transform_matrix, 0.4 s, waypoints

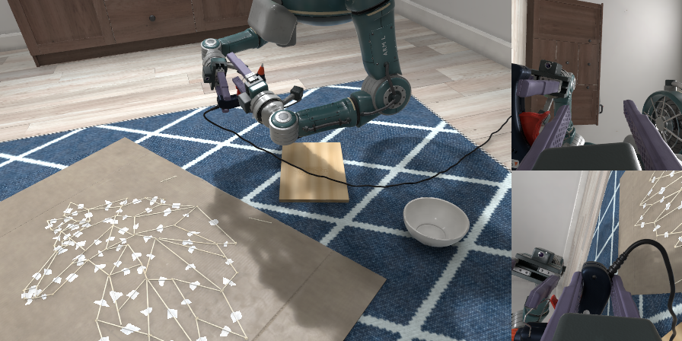R 264 -6 310, 1 97 -26, 18 -26 -95, 30. L 236 21 404, 25 -94 22, 13 26 96, 61. Camera 368 902 766, -14 -79 -60, -97 23 -7
right matrix: 0.984 0.176 0.009 0.264 0.038 -0.259 0.965 -0.006 0.172 -0.950 -0.262 0.310; gripper: 0.030
left matrix: 0.960 0.131 0.248 0.236 0.208 0.262 -0.942 0.021 -0.189 0.956 0.224 0.404; gripper: 0.061

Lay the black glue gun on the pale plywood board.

right matrix: 0.985 0.173 0.009 0.265 0.036 -0.255 0.966 -0.006 0.169 -0.951 -0.257 0.311; gripper: 0.000
left matrix: 0.959 0.133 0.249 0.236 0.209 0.256 -0.944 0.034 -0.189 0.958 0.217 0.411; gripper: 0.062
